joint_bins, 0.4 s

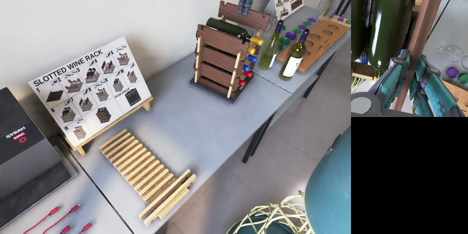R joints 136 48 21 84 -55 -67 3, 792 -548 1178, 0 0 -100, 13 -99 0, 12. Torso joints 796. Base. Camera 276 491 1708, 43 -46 -77, -73 -68 0

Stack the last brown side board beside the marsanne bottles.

127 127 126 130 126 132 130 0 128 128 128 128
